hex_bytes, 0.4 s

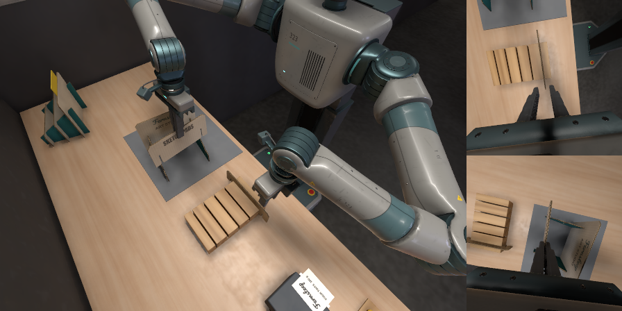R -171 567 483, -7 99 -7, -68 0 73, 3. L 105 606 274, -6 100 7, 78 0 62, 28. Base. Camera 773, 1 82 57, 100 -1 0

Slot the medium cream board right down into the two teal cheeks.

7C7A198367DC80197BFFFAC77FE9B57FB7407FFC7B800800800
